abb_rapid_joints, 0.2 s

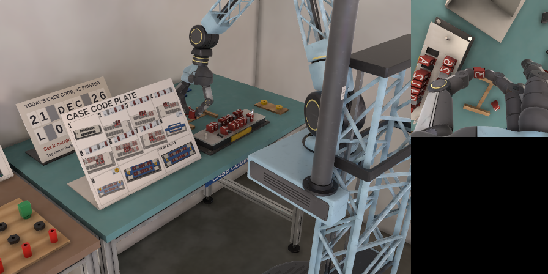R joints 24 27 33 118 -2 39 -25, 614 85 104, -2 22 -97, 86 51 10, 19, tips 0 -23 176, 30 97 175, 0 19 178, -30 102 174. Torso joints 446. Base. Camera -608 1047 830, 67 -56 -48, -64 -77 0
MoveAbsJ [24.5,27.0,32.6,117.9,-1.9,39.0,-24.6], vmax, fine, tool0;
g_MoveTo 18.8;
Set_thumb [0.0,-22.7,175.5];
Set_index [30.3,97.4,175.2];
Set_middle [0.0,19.4,178.0];
Set_ring [-30.3,101.8,173.5];
Set_torso [446.4];
Set_base [0.0,0.0,0.0];

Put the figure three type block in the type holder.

MoveAbsJ [27.5,19.8,31.6,127.1,5.1,32.4,-17.3], vmax, fine, tool0;
g_MoveTo 3.8;
Set_thumb [0.0,-14.6,172.6];
Set_index [30.3,95.2,176.1];
Set_middle [0.0,6.3,173.0];
Set_ring [-30.3,100.3,174.3];
Set_base [0.0,-0.1,0.0];
